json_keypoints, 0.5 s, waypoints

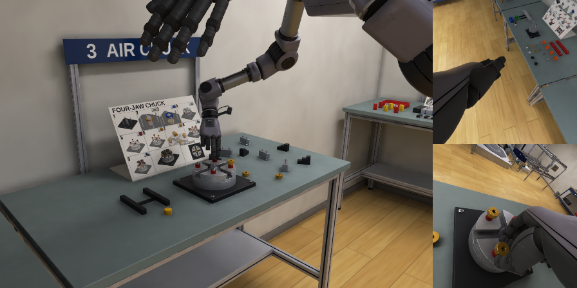R 256 -413 952, 0 0 -100, 14 99 0, 23, tips 14 27 124, 22 66 125, 5 64 126, -11 40 66, -27 37 59. L 447 331 1402, -6 -50 -87, -78 -52 35, 29, tips 55 -104 74, 30 -143 97, 5 -154 102, -20 -144 98, -44 -119 89. Base. Camera 556 882 1410, -22 -93 -30, -97 23 1
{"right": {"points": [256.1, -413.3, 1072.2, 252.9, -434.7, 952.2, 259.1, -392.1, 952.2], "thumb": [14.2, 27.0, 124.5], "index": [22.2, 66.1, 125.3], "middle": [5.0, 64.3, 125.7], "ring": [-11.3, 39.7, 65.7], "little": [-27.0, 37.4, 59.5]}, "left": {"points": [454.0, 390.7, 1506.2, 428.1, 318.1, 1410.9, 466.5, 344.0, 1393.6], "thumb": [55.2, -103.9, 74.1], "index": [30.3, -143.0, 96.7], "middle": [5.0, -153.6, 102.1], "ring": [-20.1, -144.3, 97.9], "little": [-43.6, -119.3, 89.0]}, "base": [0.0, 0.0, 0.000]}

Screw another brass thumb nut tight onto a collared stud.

{"right": {"points": [256.2, -413.4, 1072.2, 245.1, -418.9, 952.3, 266.1, -408.6, 952.2], "thumb": [19.5, 65.8, 108.1], "index": [20.1, 43.9, 118.3], "middle": [5.0, 48.5, 117.7], "ring": [-11.4, 40.3, 60.9], "little": [-27.0, 37.4, 56.1]}, "left": {"points": [453.8, 390.9, 1505.1, 428.4, 317.8, 1410.2, 465.9, 343.2, 1393.0], "thumb": [55.2, -103.9, 74.2], "index": [30.7, -142.6, 97.5], "middle": [5.0, -153.3, 102.3], "ring": [-19.9, -144.2, 98.2], "little": [-44.5, -121.8, 85.6]}}
